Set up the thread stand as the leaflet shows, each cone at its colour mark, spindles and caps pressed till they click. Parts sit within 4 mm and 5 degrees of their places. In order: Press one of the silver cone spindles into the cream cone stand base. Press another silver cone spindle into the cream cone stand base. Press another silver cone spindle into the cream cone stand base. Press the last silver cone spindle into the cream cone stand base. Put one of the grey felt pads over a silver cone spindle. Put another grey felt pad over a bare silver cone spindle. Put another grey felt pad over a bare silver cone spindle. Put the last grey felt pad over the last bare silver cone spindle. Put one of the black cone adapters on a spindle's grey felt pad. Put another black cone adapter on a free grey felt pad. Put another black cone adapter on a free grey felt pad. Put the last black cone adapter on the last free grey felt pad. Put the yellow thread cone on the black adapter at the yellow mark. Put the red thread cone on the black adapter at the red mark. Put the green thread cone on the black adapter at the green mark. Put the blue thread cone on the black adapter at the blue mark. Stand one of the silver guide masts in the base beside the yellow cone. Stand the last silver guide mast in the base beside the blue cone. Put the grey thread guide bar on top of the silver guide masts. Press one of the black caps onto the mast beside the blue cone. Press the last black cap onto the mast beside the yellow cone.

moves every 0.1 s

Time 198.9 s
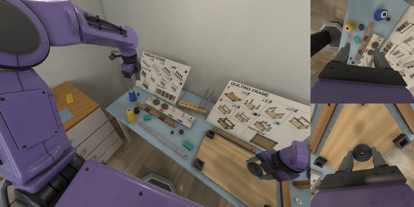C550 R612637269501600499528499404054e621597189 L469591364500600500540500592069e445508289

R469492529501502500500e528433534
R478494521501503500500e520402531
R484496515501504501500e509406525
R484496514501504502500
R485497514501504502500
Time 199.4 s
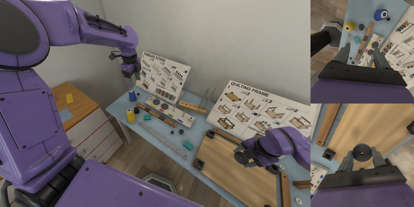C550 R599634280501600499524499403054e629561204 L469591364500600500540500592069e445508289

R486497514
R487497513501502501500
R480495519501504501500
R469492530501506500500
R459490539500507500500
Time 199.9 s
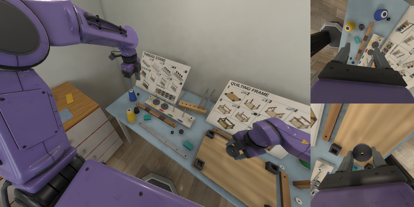C550 R590632288501600500518500402054e627550218 L469591364500600500540500592069e444508289

R454490543500507501500
R453490543501507501500
R454490542501508501500
R456490542501508501500
R456491544501508501500
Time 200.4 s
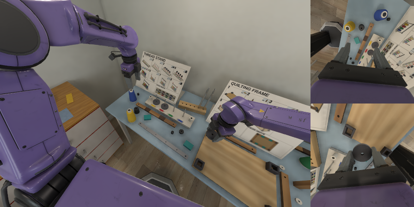C550 R570627307501600499506499400054e616540245 L469591364500600500540500592069e445508289

R459494547501508501500
R461496550501508501500
R464498551501508501500
R465499552501508501500
R466500553501508500500
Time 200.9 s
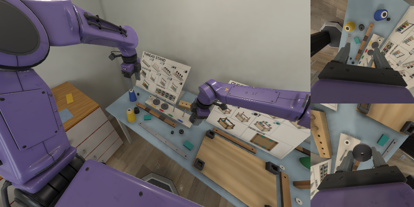C550 R552625329500600499494499400054e600542266 L469591364500600500540500592069e445508288

R466500553501508500500
R466499553502508500500
R466499553502508500500
R469501549502508500500
R472504543501507500500
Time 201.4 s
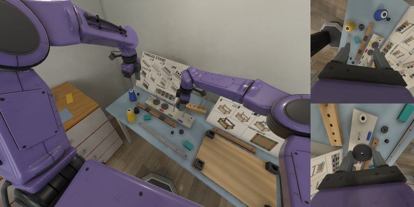C550 R537625352500600499481499402054e577550282 L469591364500600500540500592069e445508288

R480507531501505500500
R489509518
R497507508
R500504502
R501501501501501500500
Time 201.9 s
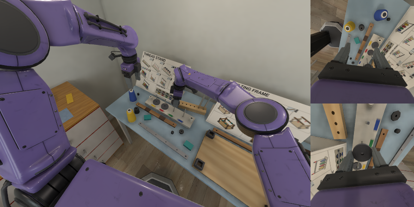C550 R532629361500600500477500403054e566558286 L469591364500600500540500592069e445508288

hold
hold
hold
hold
hold
hold
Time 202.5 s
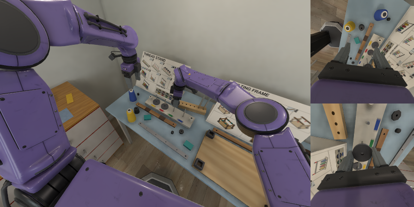C550 R532629361500600500476500403054e566558286 L469591364500600500540500592069e445508289

hold
R500501500
R500502500
R500504500
R500506500
R500507500
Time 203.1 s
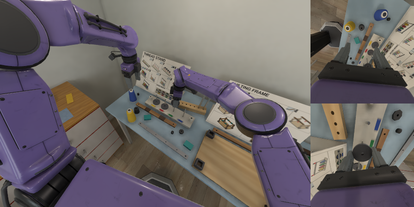C550 R532630361500600500476500403054e566558286 L469591364500600500540500592069e445508288

R500507500
R500507500
R500505500
hold
hold
hold
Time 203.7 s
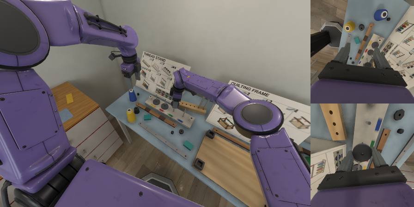C550 R532633361500600500476500403054e566560287 L469591364500600500540500592069e445508288

R500505499
R500511499
R500521500
R500527500
R500532500
